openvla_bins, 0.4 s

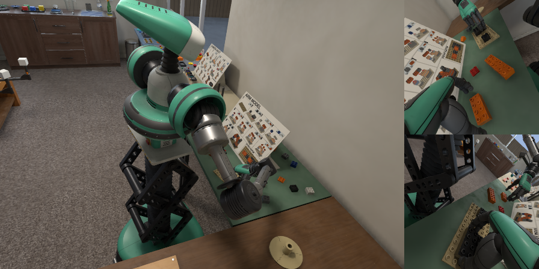R 171 238 1131, -13 79 59, -62 -53 58, 57, tips 16 9 124, 23 81 125, 6 81 125, -10 43 56, -22 42 51. L 54 -10 1412, -12 78 61, -71 -50 50, 84, tips 15 3 124, 23 -96 125, 7 -97 125, -10 -40 66, -21 -39 59. Base. Camera 884, 11 -79 -60

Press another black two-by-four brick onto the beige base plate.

128 131 130 128 128 128 114 128 128 128 128 128 128 128 128 128 128 128 128 128 128 128 128 128 128 128 128 128 224 128 128 128 128 128 128 128 128 128 128 128 128 128 128 128 128 128 128
